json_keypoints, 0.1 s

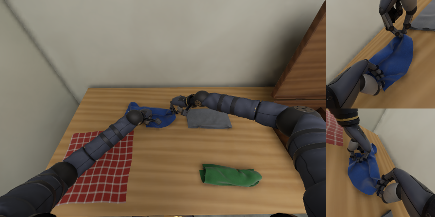R 611 -69 62, 7 8 -99, 65 75 10, 0, tips 15 42 123, 24 53 125, 6 53 124, -10 43 56, -22 41 51. L 568 88 14, 3 0 -100, -98 20 -3, 0, tips 16 -42 122, 23 -57 124, 6 -57 124, -10 -43 56, -22 -42 51. Base. Head 0 50. Camera 127 0 671, 64 0 -77, 0 -100 0
{"right": {"points": [602.8, -78.7, 181.8, 604.0, -76.8, 61.4, 617.1, -61.8, 63.5], "thumb": [15.4, 41.6, 122.6], "index": [23.8, 52.7, 124.7], "middle": [6.5, 52.7, 124.0], "ring": [-10.3, 42.6, 56.4], "little": [-22.1, 41.5, 51.2]}, "left": {"points": [565.2, 88.1, 133.7, 558.4, 89.5, 13.5, 578.0, 85.6, 14.0], "thumb": [16.1, -42.1, 121.7], "index": [23.1, -57.2, 124.0], "middle": [6.4, -57.0, 123.6], "ring": [-9.9, -42.9, 55.7], "little": [-21.8, -41.7, 51.2]}, "base": [0.0, 0.0, 0.000], "head": [0.000, 0.872]}

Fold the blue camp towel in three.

{"right": {"points": [602.8, -78.8, 181.8, 604.0, -76.8, 61.4, 617.1, -61.8, 63.4], "thumb": [16.6, 49.4, 119.7], "index": [22.8, 49.0, 123.5], "middle": [5.8, 50.3, 122.5], "ring": [-10.4, 42.7, 56.8], "little": [-21.6, 41.2, 51.7]}, "left": {"points": [565.3, 89.1, 155.6, 558.4, 90.5, 35.4, 578.4, 86.5, 35.9], "thumb": [16.2, -47.1, 119.8], "index": [23.1, -54.3, 123.0], "middle": [6.3, -54.8, 122.7], "ring": [-10.0, -43.1, 55.3], "little": [-21.2, -41.0, 51.5]}, "base": [0.1, 0.0, 0.000], "head": [0.000, 0.875]}
